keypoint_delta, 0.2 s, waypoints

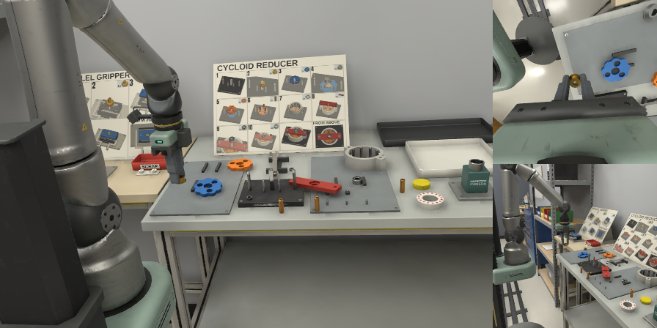R -204 420 972, 0 100 1, 27 -1 96, 21. Base. Camera 518, -4 39 92, 100 10 0

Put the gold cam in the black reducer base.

R524492507511499517488500480 B500500500
